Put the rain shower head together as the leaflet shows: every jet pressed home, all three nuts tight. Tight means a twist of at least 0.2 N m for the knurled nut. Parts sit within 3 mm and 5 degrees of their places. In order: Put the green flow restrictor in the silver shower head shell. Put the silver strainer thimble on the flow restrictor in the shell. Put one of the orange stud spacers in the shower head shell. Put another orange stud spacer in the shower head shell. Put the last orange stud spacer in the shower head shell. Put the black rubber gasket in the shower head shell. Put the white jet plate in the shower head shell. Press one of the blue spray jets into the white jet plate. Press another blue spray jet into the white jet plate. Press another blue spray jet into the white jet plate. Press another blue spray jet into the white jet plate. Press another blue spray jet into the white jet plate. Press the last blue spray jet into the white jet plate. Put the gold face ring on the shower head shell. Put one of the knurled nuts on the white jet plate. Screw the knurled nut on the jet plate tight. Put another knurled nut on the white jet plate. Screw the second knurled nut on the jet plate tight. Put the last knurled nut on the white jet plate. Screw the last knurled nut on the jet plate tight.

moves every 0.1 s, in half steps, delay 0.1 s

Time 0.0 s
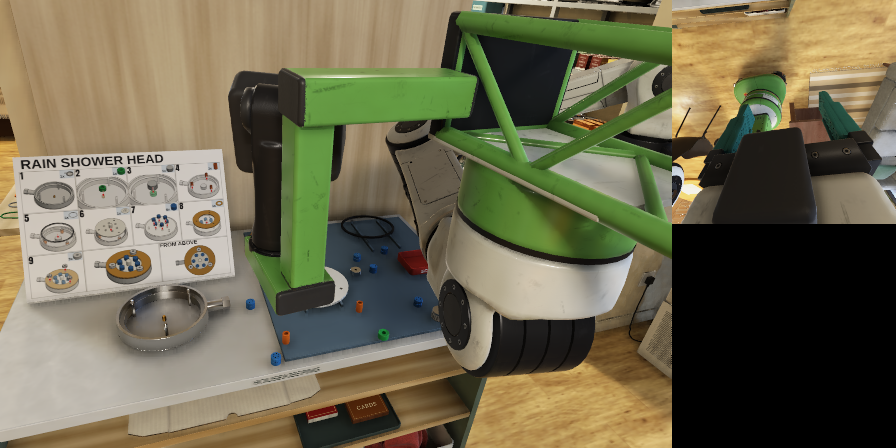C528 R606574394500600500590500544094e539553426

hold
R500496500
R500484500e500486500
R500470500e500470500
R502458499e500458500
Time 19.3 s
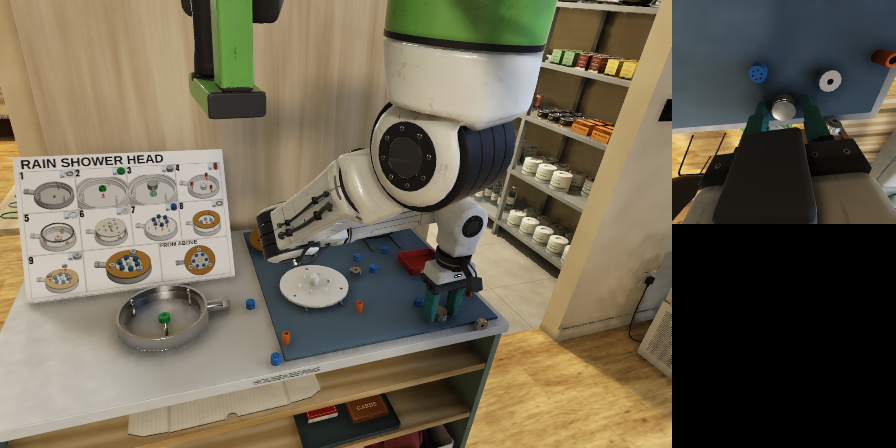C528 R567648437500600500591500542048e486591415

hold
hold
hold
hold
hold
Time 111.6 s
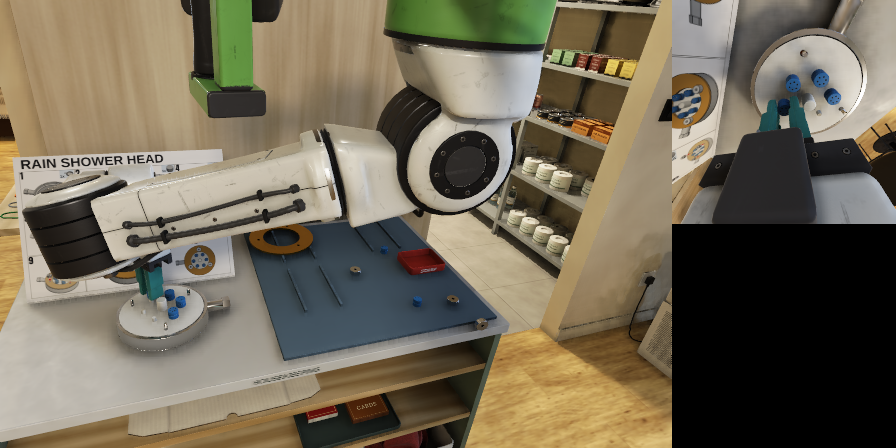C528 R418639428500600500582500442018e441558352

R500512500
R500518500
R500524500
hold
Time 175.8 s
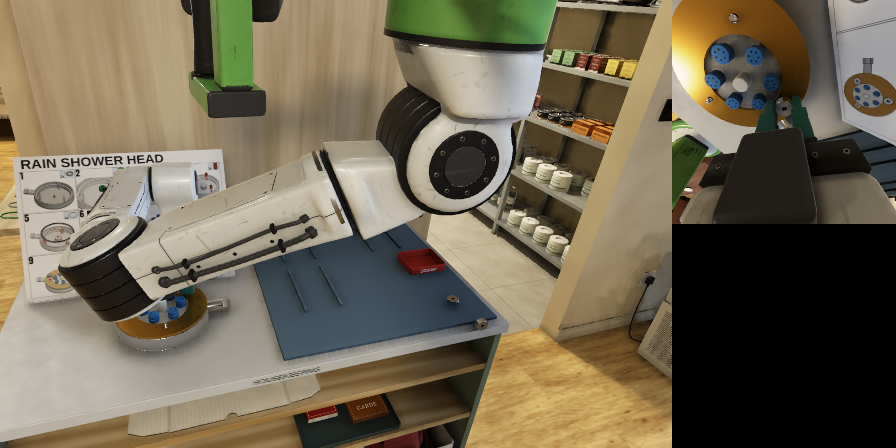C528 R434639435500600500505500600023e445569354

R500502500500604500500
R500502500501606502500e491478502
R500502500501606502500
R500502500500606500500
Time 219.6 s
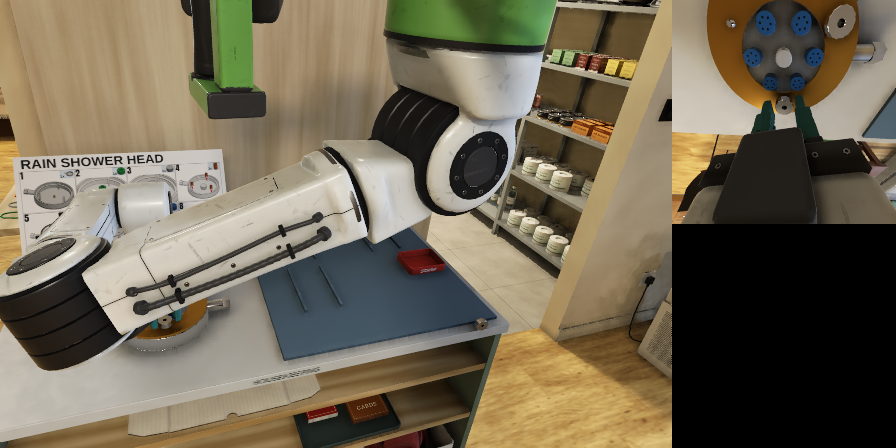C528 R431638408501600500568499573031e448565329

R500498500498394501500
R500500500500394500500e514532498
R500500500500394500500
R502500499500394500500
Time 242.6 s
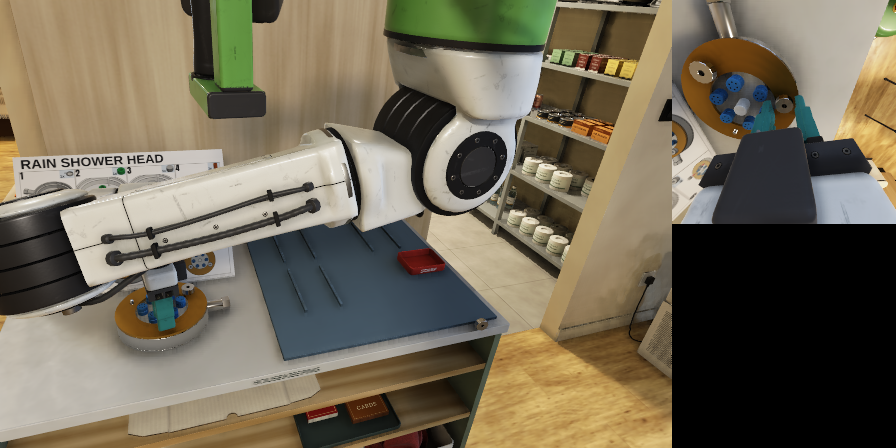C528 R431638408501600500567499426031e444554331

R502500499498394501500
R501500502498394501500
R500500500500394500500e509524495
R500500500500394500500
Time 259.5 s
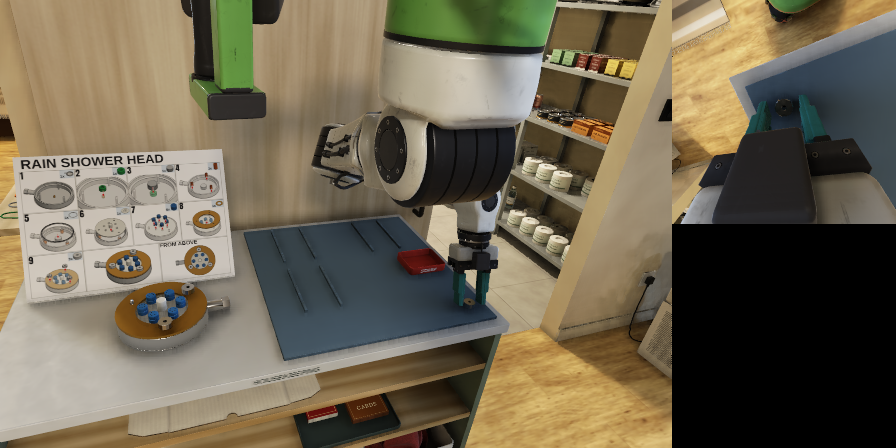C528 R585647448505596474402500482042e508563443

R500504500538500507500
R501504502534500505500e516470512
R501502502521500503500
hold
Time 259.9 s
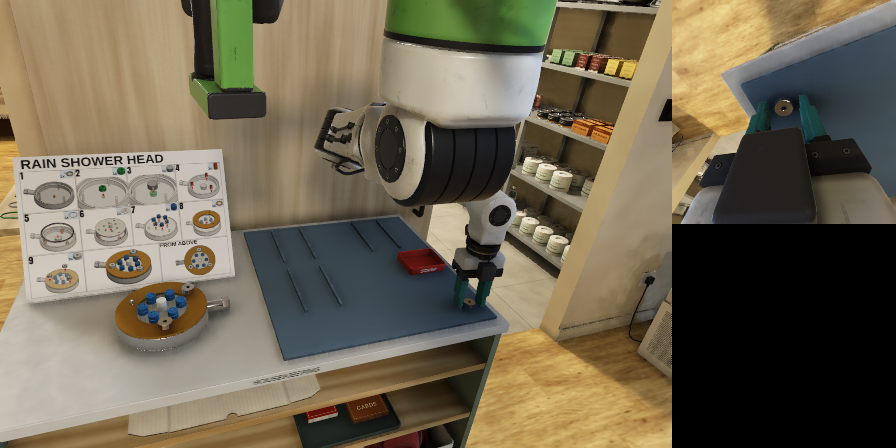C528 R586648448500600500402500482042e509556445

hold
hold
R499500498500500500473
hold
hold
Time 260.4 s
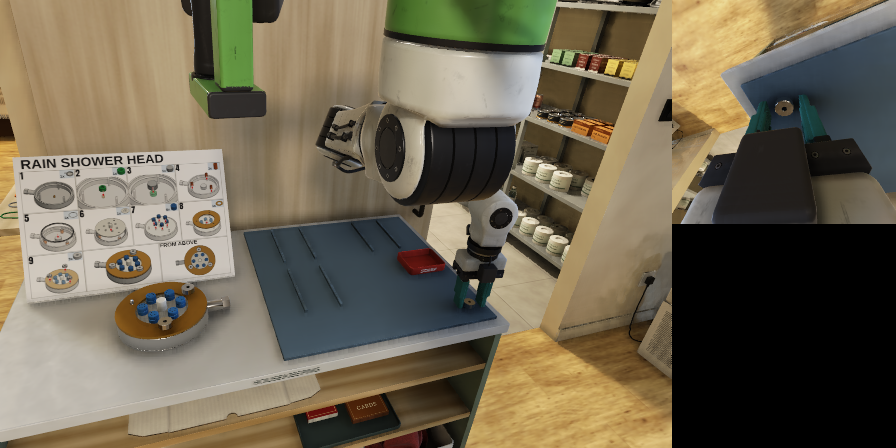C528 R585648448500600500402500482042e509556445

R500498500
hold
hold
hold
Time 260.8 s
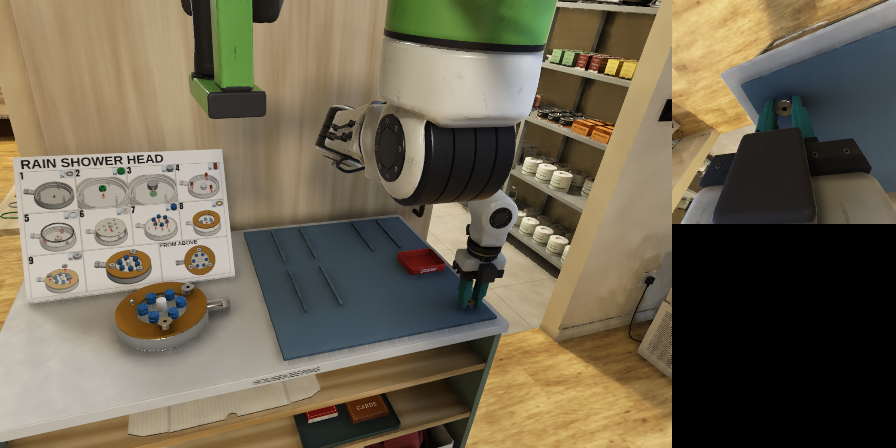C528 R585648448500600500402500482023e509556445

hold
R500494500500500500491
R500470500
R494440500500498500500
R473420497500486500500e464452502
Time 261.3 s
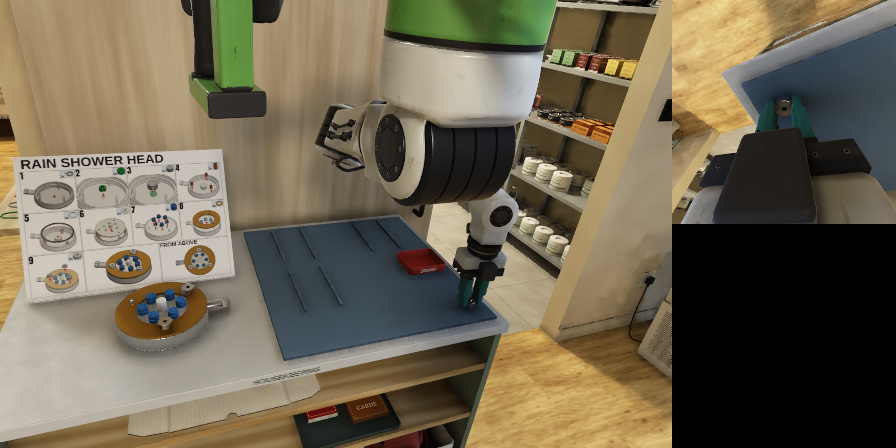C528 R585644448500600500402501482023e508553446

R448418492498470501500e442446495
R433438490498450501500e427462484
R427464489498436501500e422480475
R428482491500430500500
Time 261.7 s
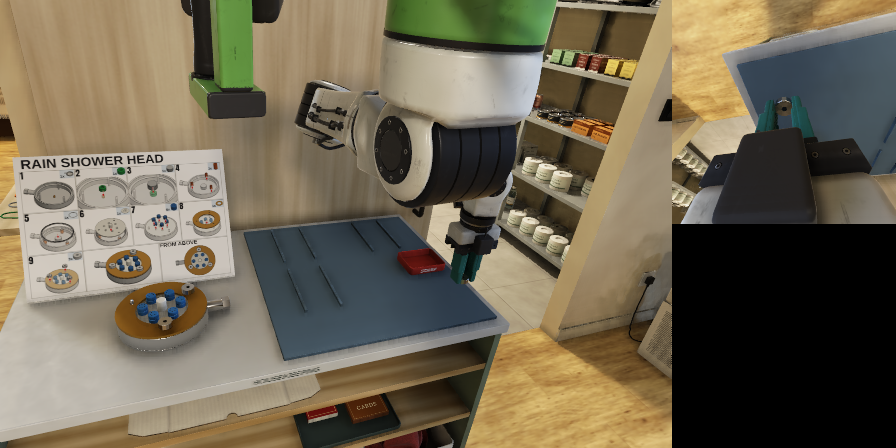C528 R574629446500600500410500456023e493544443

R432490493500430500500
R437494491500430500500
R437498491498430501500e439504463
R435500490498430501500e439500460
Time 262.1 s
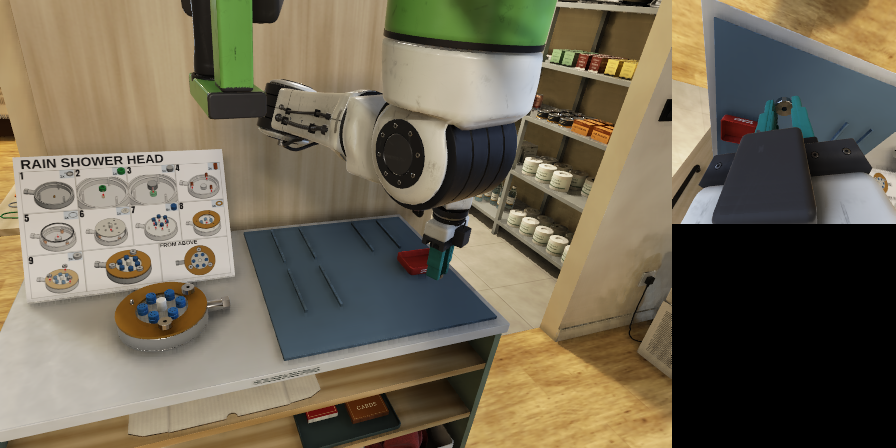C528 R560627445500600500444501417023e479545435

R435500490500430500500
R437500491500430500500
R437500491500430500500
R435498493498430501500
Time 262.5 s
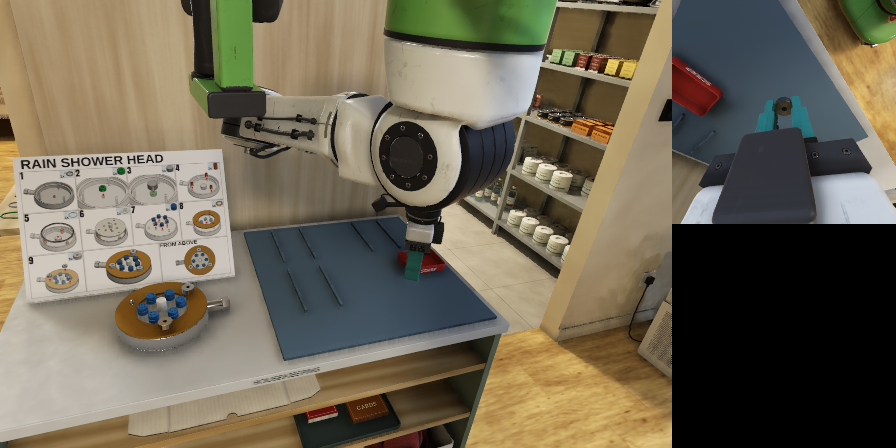C528 R546627443501600500493500400023e466547424

R434498491498430501500
R437500491500432500500e450502443
R437500491501432502500
R435498493501430502500
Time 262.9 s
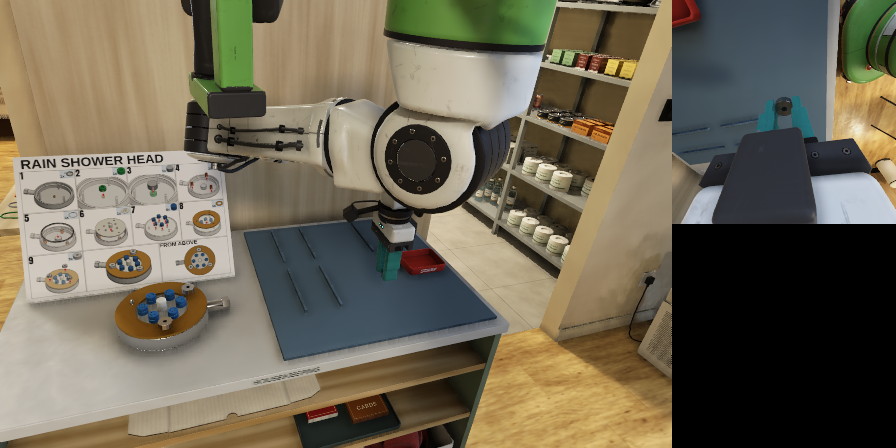C528 R534627441500600500537500407023e458549415

R437498491500430500500
R435500490500430500500
R435500490498430501500e466508434
R435500490498430501500e470504436
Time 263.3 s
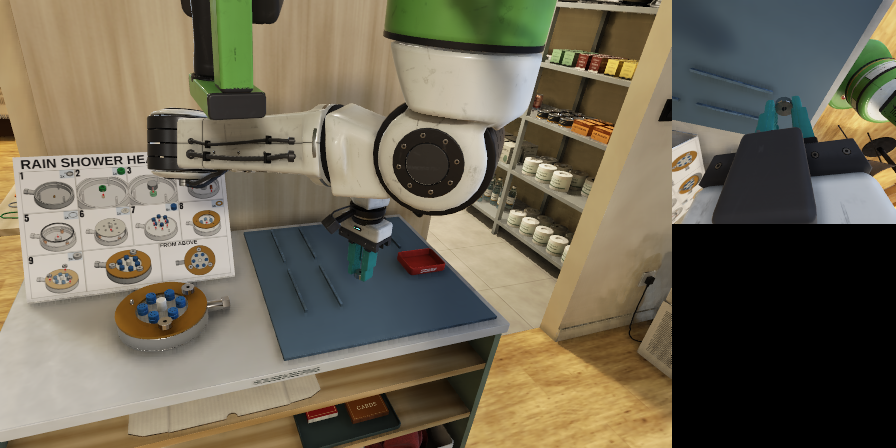C528 R518627439500600501582500443023e447551397

R437500491500430500500e473506433
R437500491500430500500e478512432
R435498493500430500500e480508435
R435498493500432500500
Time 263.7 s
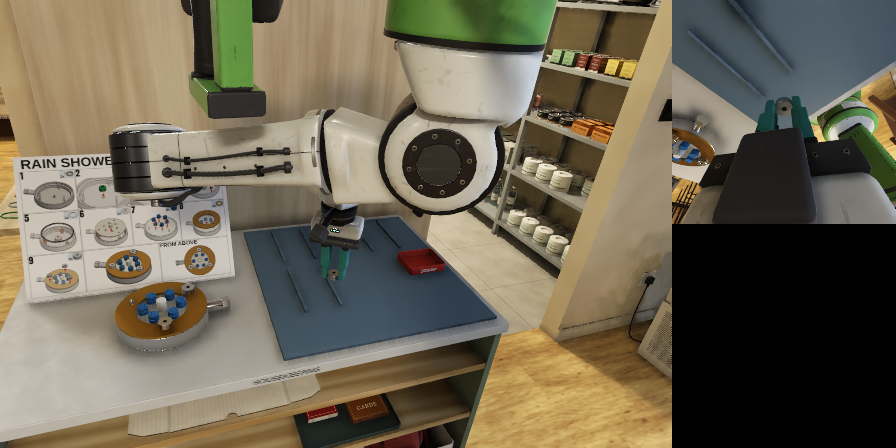C528 R505627437500600500600500492023e442553382

R435500493500432500500
R437500491500430500500
R437500491500430500500
R437498491501430502500e495504449
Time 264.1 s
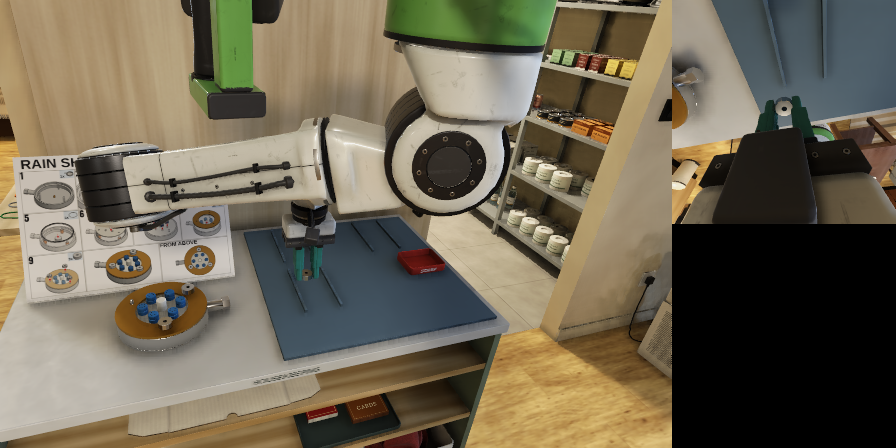C528 R491627435500600500591500542023e441556369

R435500490498430501500
R434500491498430501500
R437500491500432500500
R437498491501432502500
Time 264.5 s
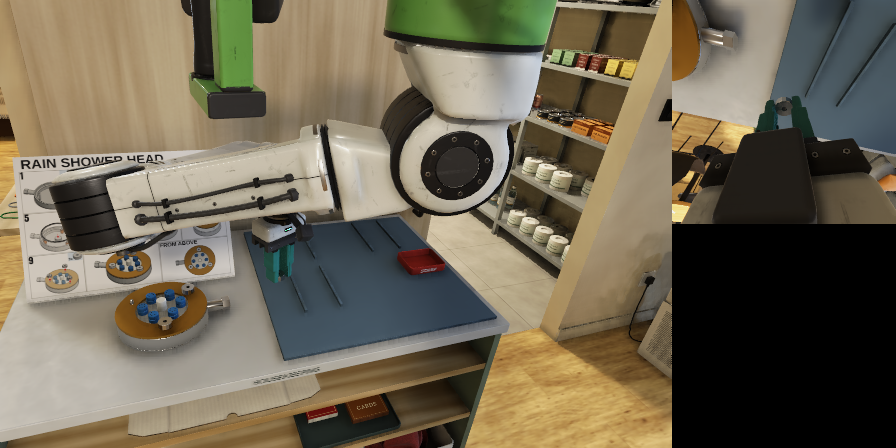C528 R479627433500600499563501578023e440557361

R437498491501430502500e503508460
R437500491500430500500e504506468
R435500493500430500500e505510469
R435498493500430500500e506514473
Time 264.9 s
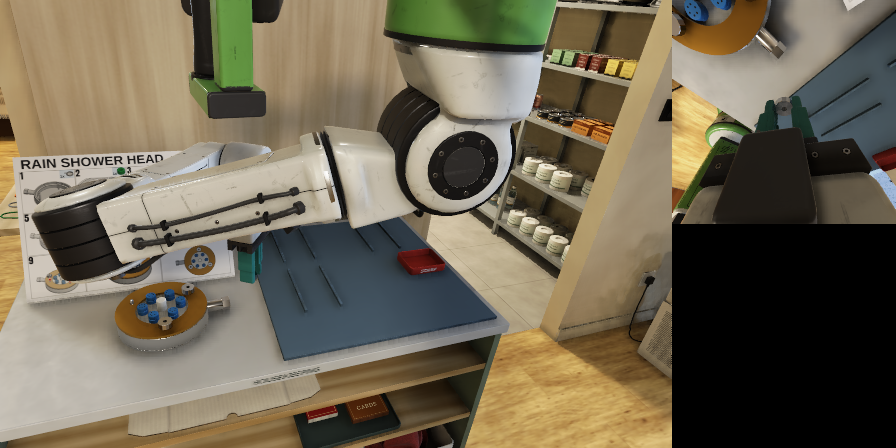C528 R463627431500600499509500600023e441560352

R437498491500430500500e505510475
R437500491500430500500e504508478
R435500490500430500500
R437498491500432500500
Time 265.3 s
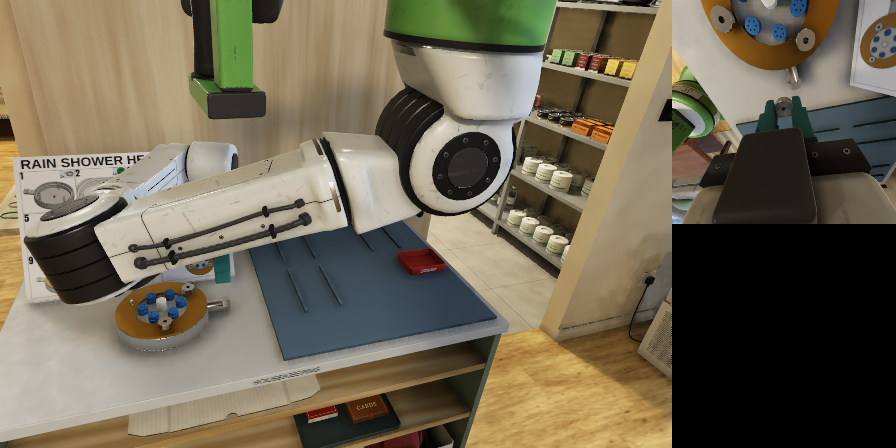C528 R451627430501600500464501593023e442562348

R437498491500432503500
R435500493500430503500e503506495
R434500491500430500500e502502496
R430500490500430500500e502502499
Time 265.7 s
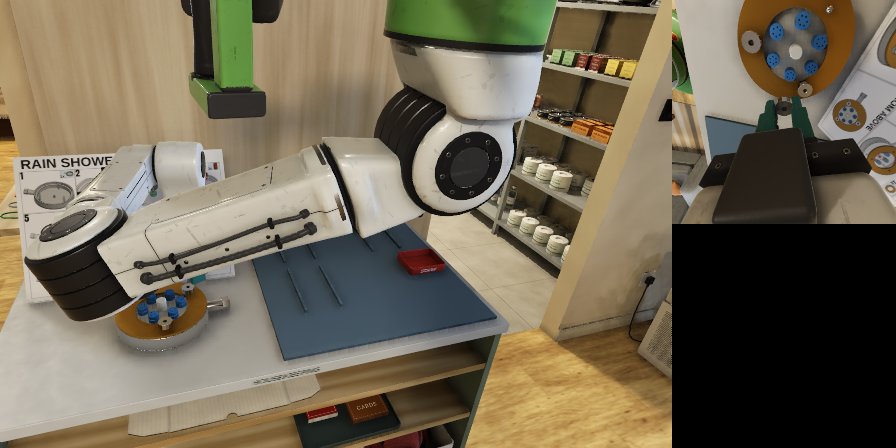C528 R436627428500600500419500558023e444564345

R424500489500432500500e501504502
R414502490501444502500e498500507
R409506489501458502500e496496514
R426510491501476502500e496496514
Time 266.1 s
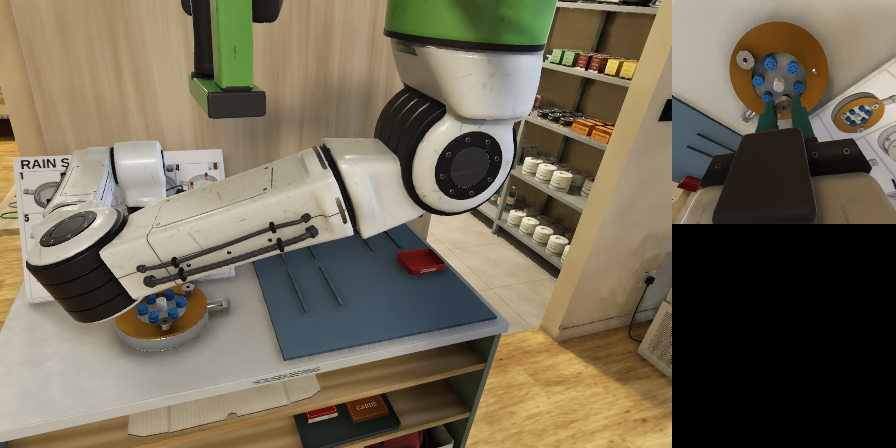C528 R421628426501600500402501520023e444565346

R448514492498490501500
R472510495
hold
hold
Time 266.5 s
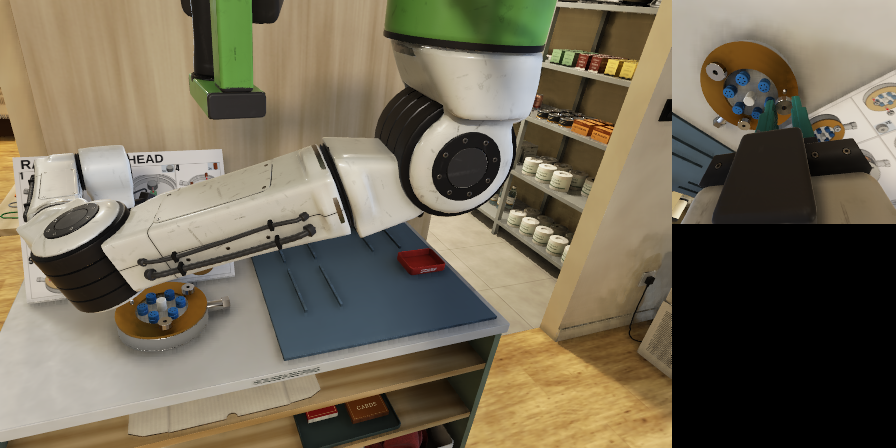C528 R409630424501600500400501509023e443564349

hold
hold
hold
R500512500
R500524500
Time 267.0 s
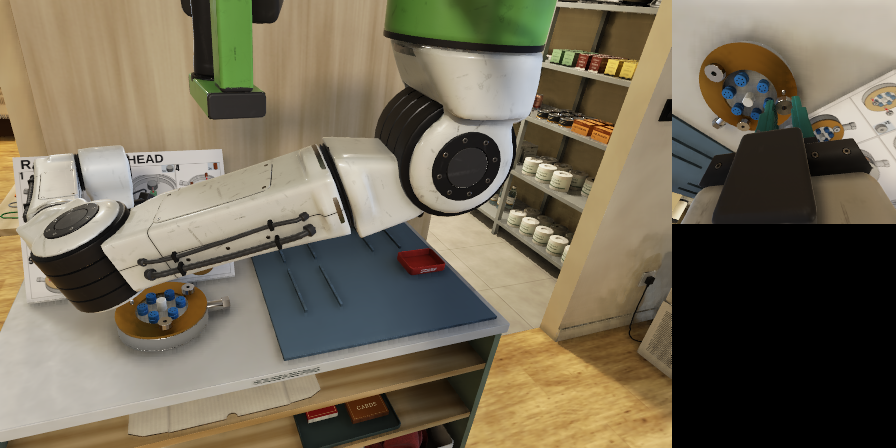C528 R409630424500600500400500509023e443564349

R502528499
R502522499
R500518500
R500516500
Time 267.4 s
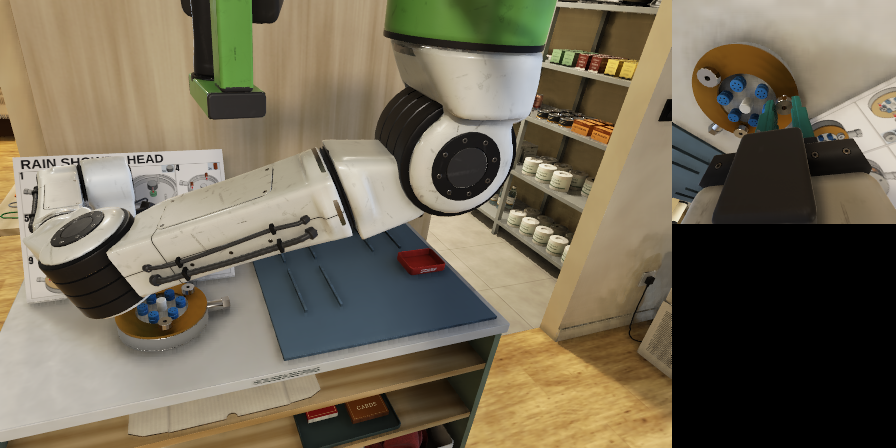C528 R409636424500600500400500509023e444567350

R500512500
R500510500
R500510500
R499508498
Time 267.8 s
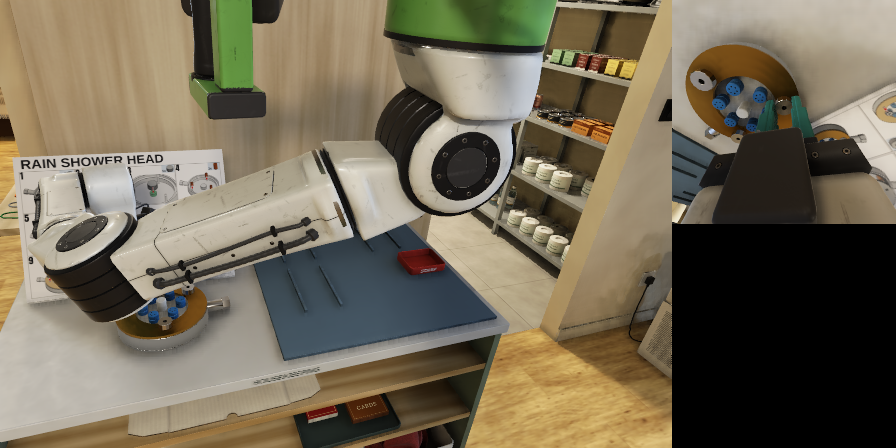C528 R409639424501600499400501509023e445568350

R499508498
hold
hold
R499506498503546500500e496492498
R499506498503590500500
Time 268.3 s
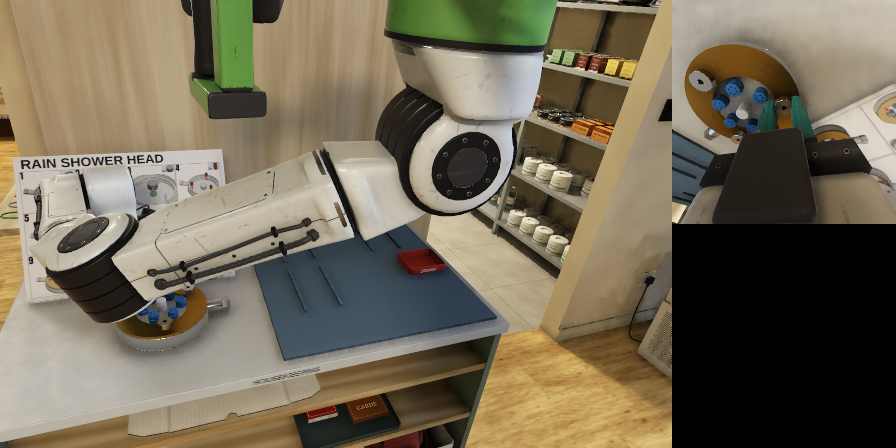C528 R409639424501600500401501513023e445569350

R497506500501610502500
R497504500500612500500e494484502
R497504500501612502500
R497504500501612502500
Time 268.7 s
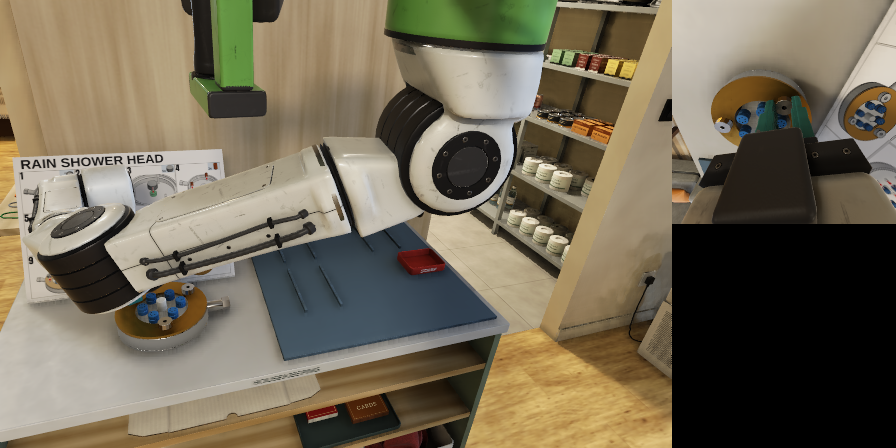C528 R409639424501600500448500585023e443565350

R497504500501612502500e493486504
R496504501501612502500
R496504501501612502500
R497504503503612503500e496488501
